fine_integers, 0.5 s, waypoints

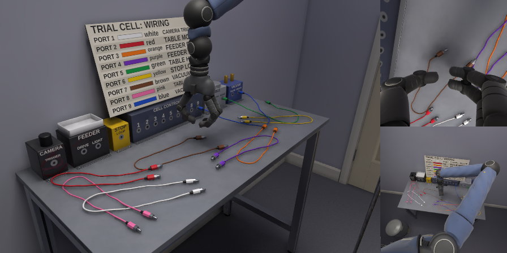R 646 -350 83, 1 -1 -100, -100 9 -1, 20, tips 0 -22 158, 15 20 160, -15 20 160. Camera 329 552 505, 33 -85 -41, -93 -36 0
64635,-35027,8265,21171,-23189,186,1968,0,-2188,15834,1517,2043,15988,-1517,2016,16007

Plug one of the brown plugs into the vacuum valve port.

63901,-34921,8227,28987,-11949,236,1989,0,-2156,15896,1517,2055,15951,-1517,2005,16015
